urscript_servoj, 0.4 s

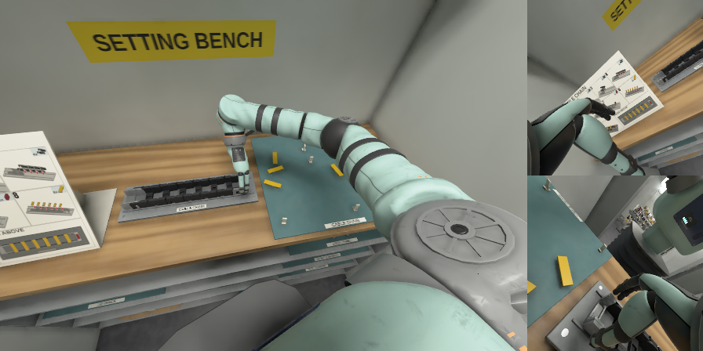R joints 66 42 -59 73 153 -131 -72, 453 -178 49, 1 3 -100, -96 29 0, 66, tips 13 0 105, 17 79 106, 3 78 106. L joints -19 90 50 142 114 -97 78, 323 340 264, -1 0 -100, -100 -1 1, 81, tips 13 10 103, 18 -89 104, 3 -90 105. Torso joints 279. Base. Head -29 47. Camera 108 -38 541, 53 -33 -78, -48 -87 4
servoj([1.1468, 0.7342, -1.0380, 1.2809, 2.6660, -2.2850, -1.2519]) # right
rq_move(46) # right
set_thumb([0.013, 0.000, 0.105]) # right
set_index([0.017, 0.079, 0.106]) # right
set_middle([0.003, 0.078, 0.106]) # right
servoj([-0.3286, 1.5701, 0.8691, 2.4760, 1.9904, -1.6955, 1.3661]) # left
rq_move(0) # left
set_thumb([0.013, 0.010, 0.103]) # left
set_index([0.018, -0.089, 0.104]) # left
set_middle([0.003, -0.090, 0.105]) # left
set_torso([0.279])
set_base([0.000, 0.000, 0.0000])
set_head([-0.5055, 0.8214])

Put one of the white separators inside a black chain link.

servoj([1.1859, 0.7646, -1.0532, 1.3095, 2.7257, -2.2995, -1.2180]) # right
rq_move(32) # right
set_thumb([0.013, -0.002, 0.105]) # right
set_index([0.017, 0.081, 0.106]) # right
set_middle([0.003, 0.081, 0.106]) # right
